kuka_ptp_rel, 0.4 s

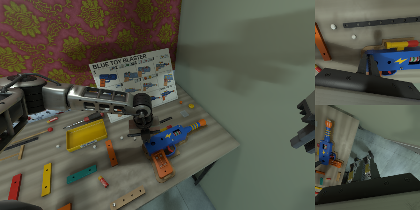R joints -19 126 23 130 -63 69 -117, 322 -269 287, 0 0 -100, -26 -97 0, 15. L joints 71 37 -99 106 -110 75 -85, 386 123 55, 0 0 -100, 37 -93 0, 8. Torso joints 471. Base. Head 12 45. Camera 120 17 547, 69 15 -71, 21 -98 0

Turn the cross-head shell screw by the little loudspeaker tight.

L: PTP_REL {A1 3.39, A2 -0.77, A3 -4.16, A4 -0.15, A5 1.91, A6 -2.57, A7 -44.57}
L: GRIP(5.3)
